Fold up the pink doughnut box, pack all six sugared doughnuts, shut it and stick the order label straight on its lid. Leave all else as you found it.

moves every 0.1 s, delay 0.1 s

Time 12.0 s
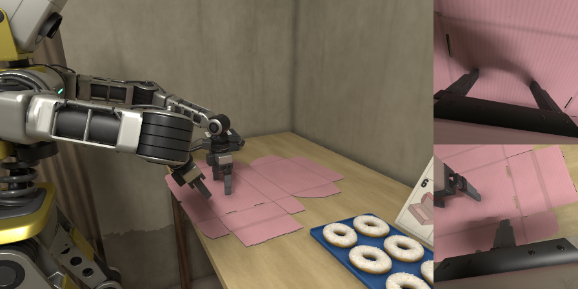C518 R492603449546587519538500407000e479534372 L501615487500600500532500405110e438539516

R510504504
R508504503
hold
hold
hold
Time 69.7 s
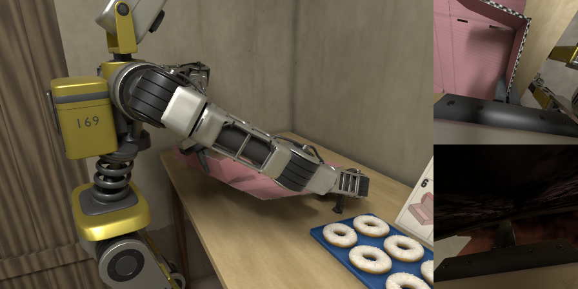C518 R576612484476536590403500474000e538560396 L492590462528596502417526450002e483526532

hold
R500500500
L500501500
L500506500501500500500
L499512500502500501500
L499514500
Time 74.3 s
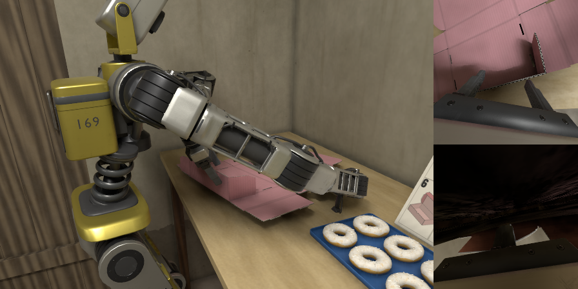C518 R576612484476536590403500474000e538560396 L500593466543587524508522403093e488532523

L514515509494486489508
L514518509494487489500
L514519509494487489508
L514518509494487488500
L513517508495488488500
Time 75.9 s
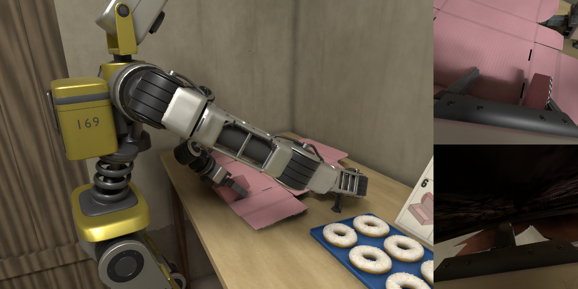C518 R576612484476536590403500475000e538559395 L512609473562571535549500413109e484548522

Le477533509
Le476532506
Le476532503
Le475531501
Le474530498
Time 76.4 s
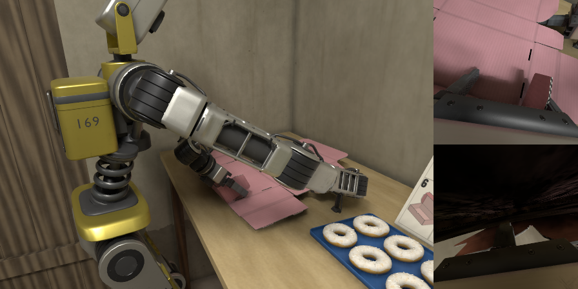C518 R576612484476536590403500475000e538559395 L512609473561571535549500413109e471565525

Le475527496
hold
Le494506499
hold
hold
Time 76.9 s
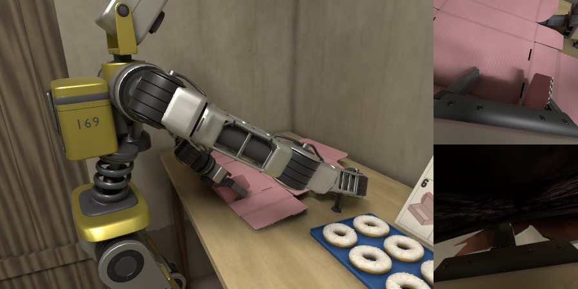C518 R576612484476536590403500475000e538559395 L512609473562571535549500413109e464572525

L501495498
L502487496
L502477497
L501470498e514487500
L500469499e532462505
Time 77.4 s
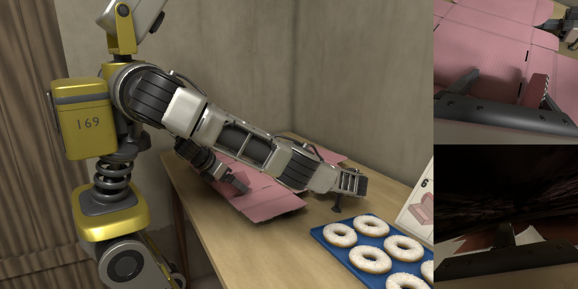C518 R576612484476536590403500475000e538559396 L512602472562571534549500413109e468570524

L500470500e542442507
L503474508501504500500e527446515
L507478518500509501500e502461528
L506489528500508501500e484475537
L501502534500504500500e475485536
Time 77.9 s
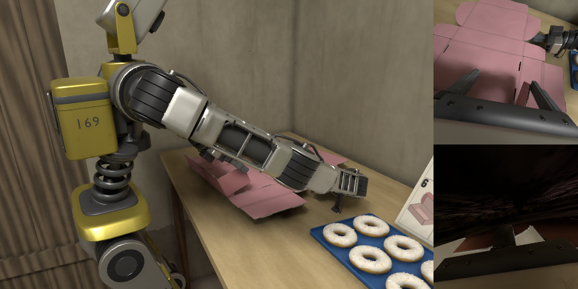C518 R576612484476536590403500475000e538559396 L514588476564571529541500409109e476547534

L499513528
L500519515
L502523507
L502524505
L501523504
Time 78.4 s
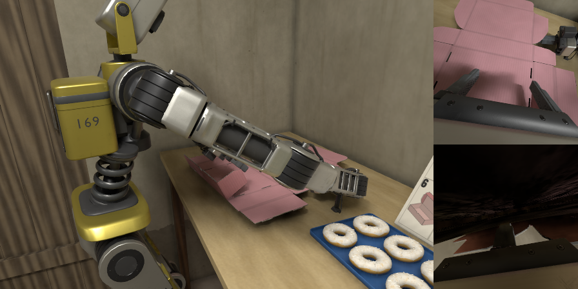C518 R576612484476536590403500475000e538559396 L515597486565571528540501408109e469548542

L501521501
L501520500e499506498
L500520500e500506497
L500514499
hold
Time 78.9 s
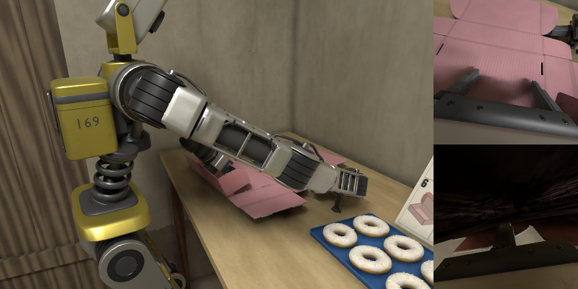C518 R576612484476536590403500475000e538559395 L516608487565570529540501408109e468552540

L500500500
hold
hold
Le493508501
Le484519501
Le479525499
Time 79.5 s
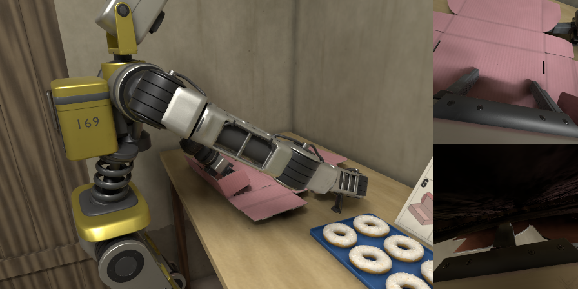C518 R576612484476536590403500475000e538559395 L516608487565571528540500408109e464556541

Le478526497
Le478526495
Le478525493
Le478524492
Le481520492
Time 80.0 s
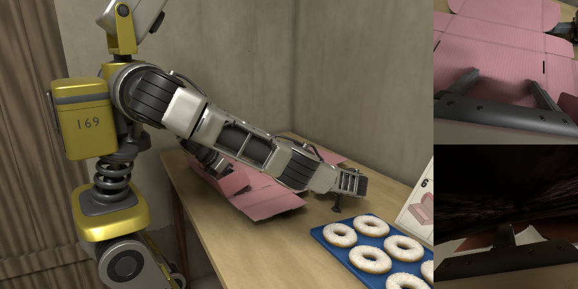C518 R576612484476536590403500475000e538559395 L516608487565571528540500408109e453570538

hold
hold
hold
L500503500
L499506500
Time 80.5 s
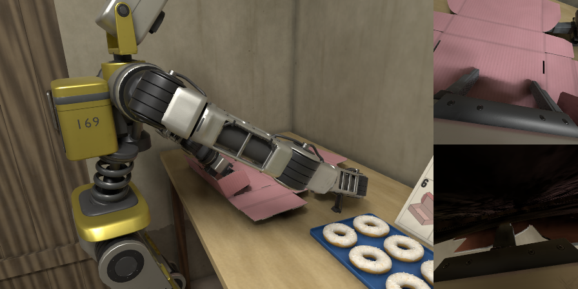C518 R576612484476536590403500475000e538559395 L516608487565570528540500408109e450572537

L500508500
L500507501
L500507500
L500507500
L500508499
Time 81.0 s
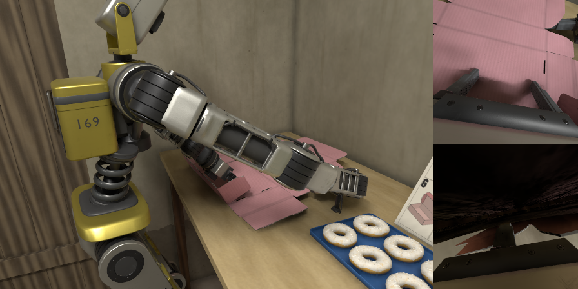C518 R576612484476536590403500475000e538559395 L516612487565570528540500408109e449573537

L499509499
L499509499
L498510499
hold
hold
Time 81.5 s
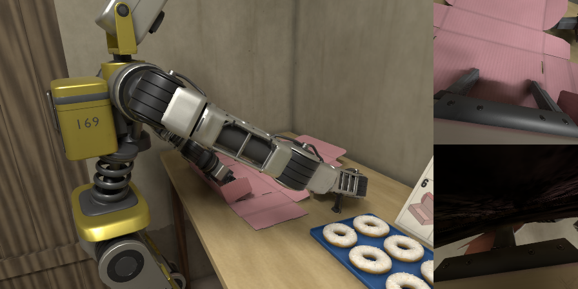C518 R576612484476536590403500475000e538559395 L516614487566569529540500408109e448574536

hold
R499492502501497500500
R496486504502493501500
R490482508502490501500
R484481509502487501500
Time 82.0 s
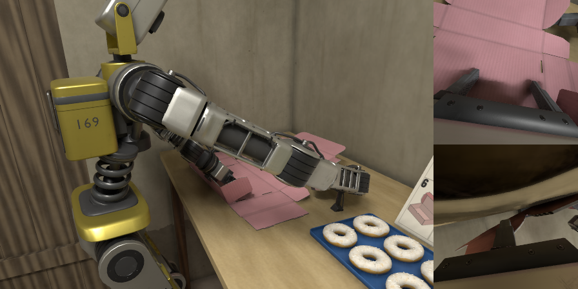C518 R574608485469534589406500467000e539558398 L516614487566569529540500408109e448574536

R480480507502485501500
R476481505502484502500
R474482501502484502500
R475484497501485501500
R475486495499486499500
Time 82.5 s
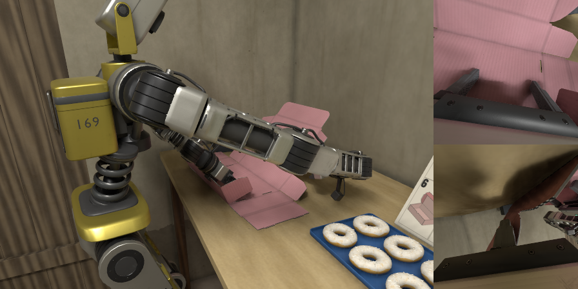C518 R565598485446531579417500444000e541553402 L516614487566569529540500408109e448574536

R474488494497487498500
R474490493495488497500
R475492492495489495500
R474495492494491494500
R475498493493492493500
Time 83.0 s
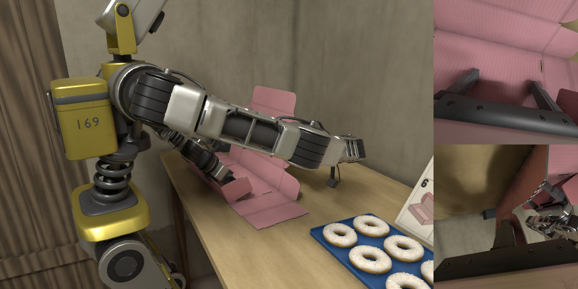C518 R553592481435542564430501429000e544548394 L516614487566569529540500408109e448574536

R483500496
R494501498498498499500
hold
R499502500
R497502499499499499500
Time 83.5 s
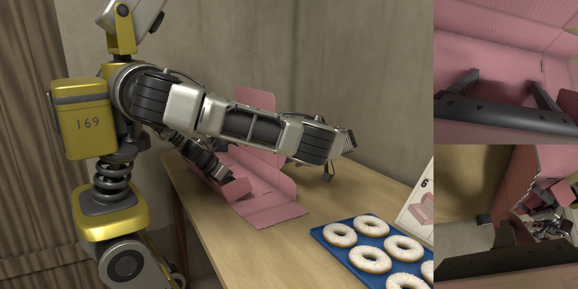C518 R549592481434547559433500426000e544546392 L516614487566569529540500408109e448574536

R490504498496497495500
R483507496493495491500
R481510496492495489500
R484513497491497489500
R487515499492498490500
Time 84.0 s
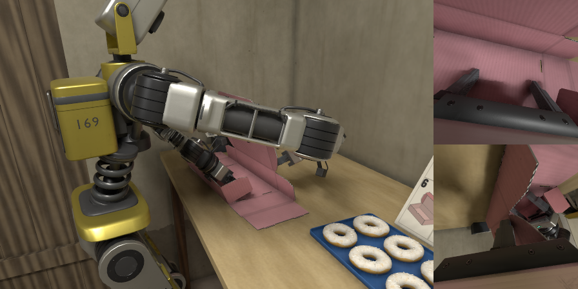C518 R541595479439563549438500422000e546541390 L516614487566569529540500408109e448574536

R490516500493500491500e503490503
R491515501494502492500
R492513502495504493500
R492510502496505495500
R493508501497507496500
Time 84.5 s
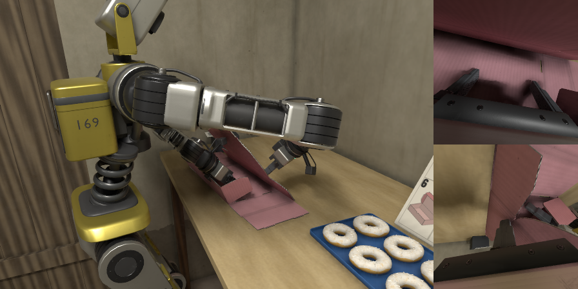C518 R537601480450575543435500424000e547537390 L516614487566569529540500408109e448574536

R494508500498507498500
R495506499499507500500
hold
R498502500
hold
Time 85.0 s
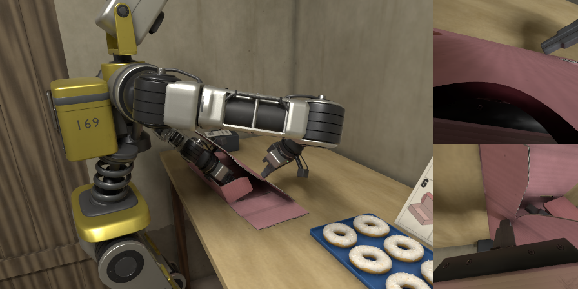C518 R535603479456577546428500430000e547536388 L516614487566569529540500408109e448574536

hold
R497505499500502501500
R496507499500504501500
R496509498500504501500
R496510498
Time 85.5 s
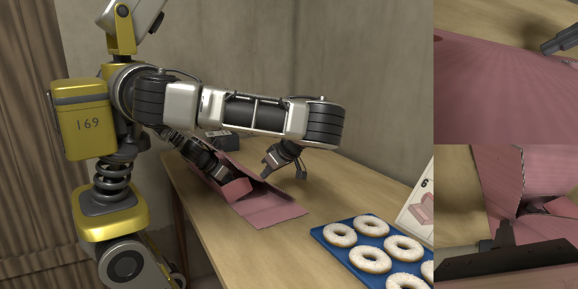C518 R535604479458576549425501434000e547536386 L516614487566569529540500408109e448574536

R495510498499502500500
R495511498499502500500
hold
hold
hold
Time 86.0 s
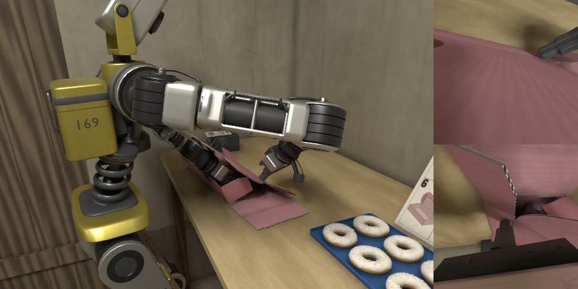C518 R534605479459576550423501436000e547536385 L516614487566569529540500408109e448574536

hold
hold
hold
R497508499
hold
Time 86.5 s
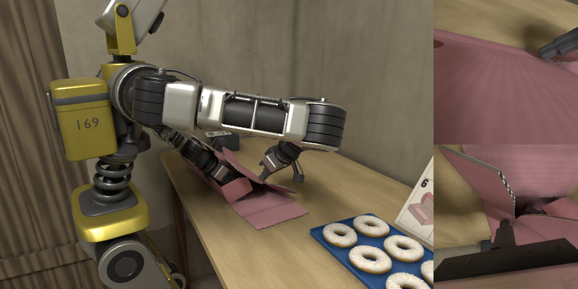C518 R534605479459576550423501436000e547536385 L516614487567569529540500408109e448574536

hold
hold
R500503500499498501500
R503498501499496501500
R507495501501493502500
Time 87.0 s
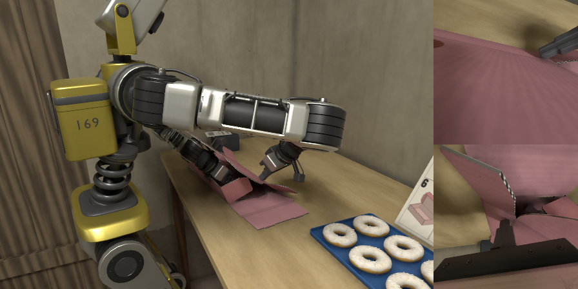C518 R534604479457576549425500434000e547537386 L516614487566569529540500408109e448574536

R512493500504491504500
R519494495507492508500
R526496489509495511500
R532502480508497510500
R536508474507499508500
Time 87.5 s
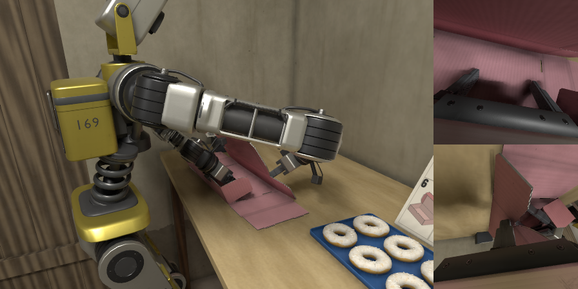C518 R545602474442563552433500426000e545543386 L516614487566569529540500408109e448574536

R535512475504500505500
R531513481
R524511491
R518510498
R515509502
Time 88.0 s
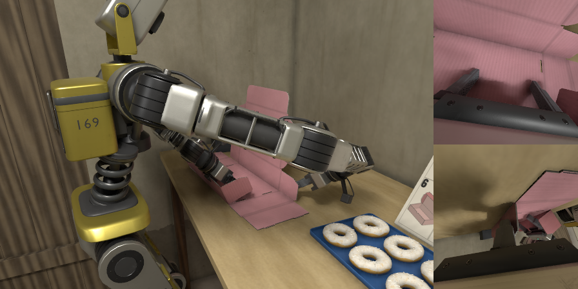C518 R559608465439559554433500425000e544548390 L516614487566569529540500408109e448574536

R513509504
R508506503
hold
hold
hold
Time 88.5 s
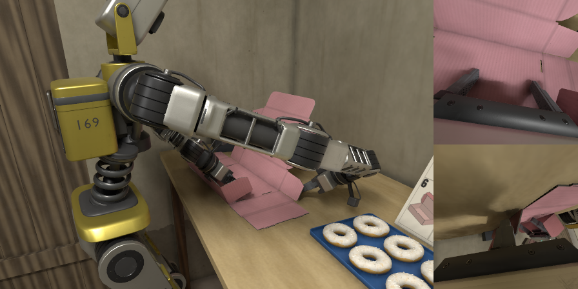C518 R562610466440559554433500425000e543550396 L516614487566569529540500408109e448574536

R495501497499500498500
R488501493498501497500
R482500488497505497500
R478501487496509496500e501487454
R475501490494512495500
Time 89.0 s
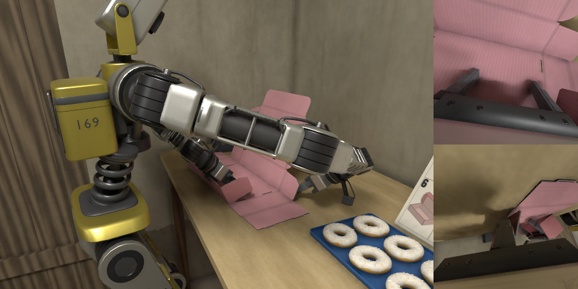C518 R556610462447564555428500430000e543546380 L516614487566569529540500408109e448574536

R475495495494514495500
R475495499493515495500
R476494504492516495500
R477494509491515495500
R478494514491514495500
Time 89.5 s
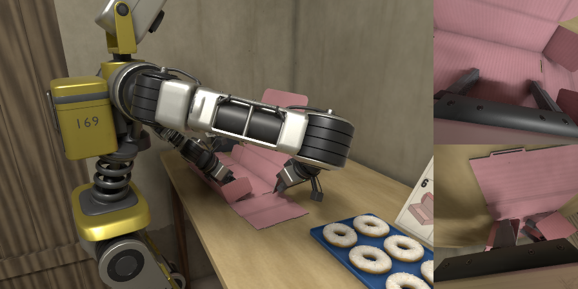C518 R543607463470577557412500453000e543535368 L516614487566569529540500408109e448574536

R479494518490512495500
R480495520490510495500
R485498524489508496500e508479543
R492502527489506496500e505485548
R500505527490503496500e502492546 Le500502501
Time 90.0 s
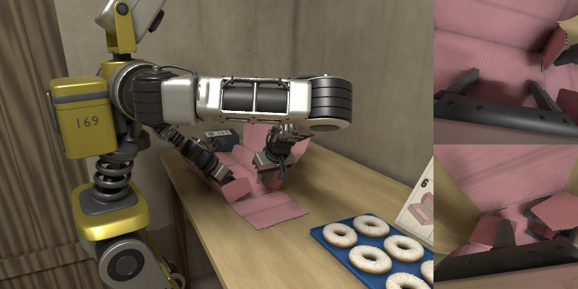C518 R535605475485588545405500468000e548524387 L516614487566569529540500408109e448573536

R504507524491501497500
R507506520492501498500
R508505517493500498500
R507506511
R505505507499500499500
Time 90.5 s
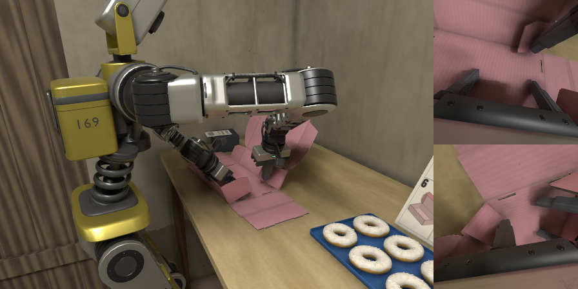C518 R538608485489594532405500469000e548524403 L516614487566569529540500408109e448574536

R503503503
hold
hold
hold
R496495491504500502500
R492489482507500503500
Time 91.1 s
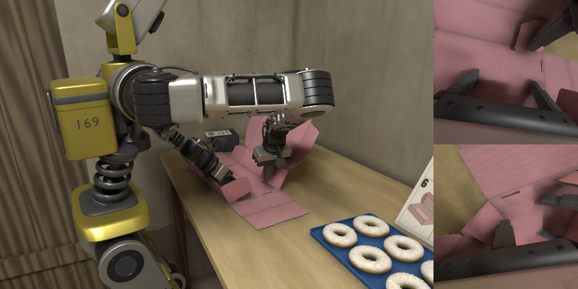C518 R538609485489594533405500469000e548524401 L516614487566569529540500408109e448574536

R493488474510498504500
R497491470512496505500
R507496471513495506500
R516499474513495506500 L499506501499500503500
R521502478513495506500 L496496501498502506500
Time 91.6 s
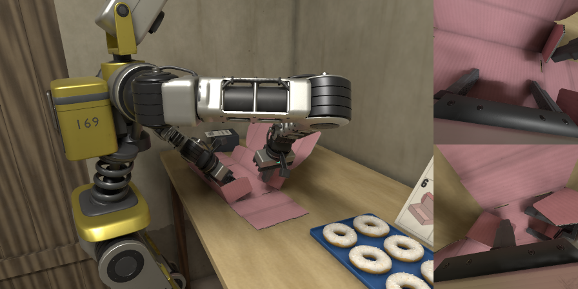C518 R537604471480584551407500464000e546528375 L516614487566569528540500408109e448574536

R520503480512496506500 L494485501496504509500
R510502474512498505500 L495474500495505510500
R498500466511500505500 L494473499496505510495
R491499462510502505500 L492478498500508511500
R489499462510502504500 L490484497503511511495
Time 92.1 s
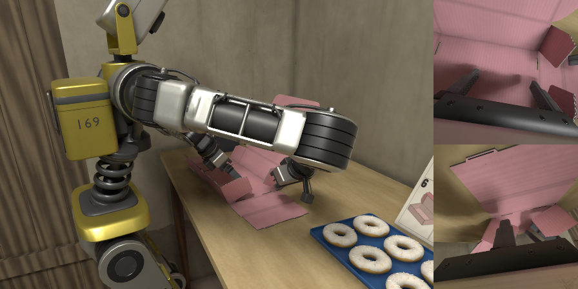C518 R542604456471568567408500461000e536536354 L513604487556581520532501405104e451568541

R488499462510502504500 L489487497504512511500e512486505
R489499462510502505500 L488487497505512511495
R492504466509502504500 L488487497505512511500
R494509470509502503500 L488487497504512511496
R494511473508502503500 L488487498504512511500
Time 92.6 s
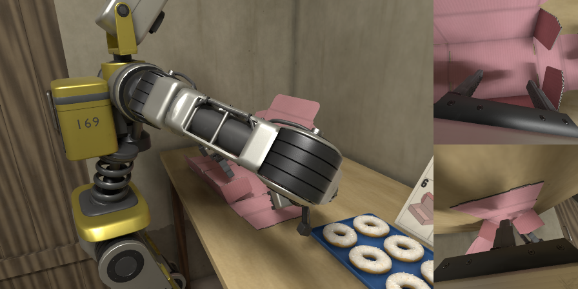C518 R536605437471553579406500465000e523536338 L506596485543589516508514401090e457562542

R495512473508502503500 L488488498505513510496e513482504
R495512474508502504500 L489493497505514508500e512477507
R496511476508502503500 L491500497504515506497e508478508
R498506485 L491503497503516505500e503485507
L491503497503517505496
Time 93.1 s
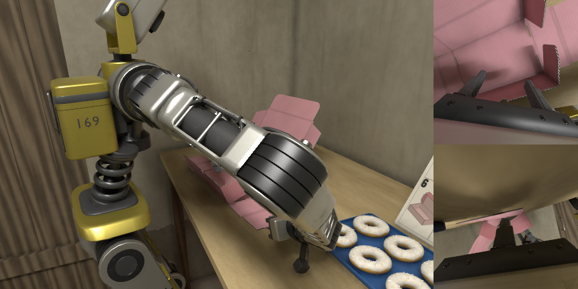C518 R533611423472540587405500469000e518537335 L500593484533593514480522404083e462552545

R500500500500500500500 L491502497504517505500
L491501497504516505497
L491501497503516505500
L491502497503517504496
L491502497504517504500
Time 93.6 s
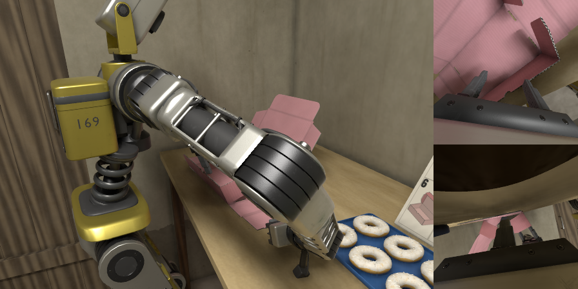C518 R533611423472539588405500469000e518537334 L495594483529595511450525417072e462549547

L491502497504516505497
L491501497504516505500
L490501498503517505496
L490501498503517504500
L491501497504516504497
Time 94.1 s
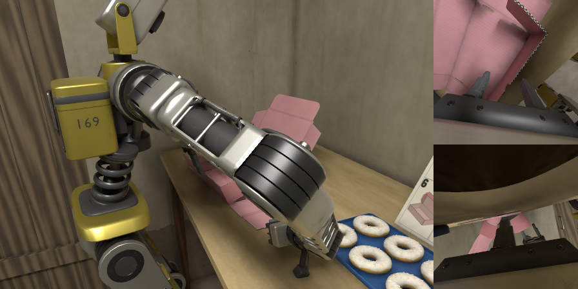C518 R533611423472539588405500469000e519537335 L490594482524597509425525439065e463546547

L490502496504516505500
L491503498503516505500
L497512503502510502500
L503522509502503499496
L506527511502500497500
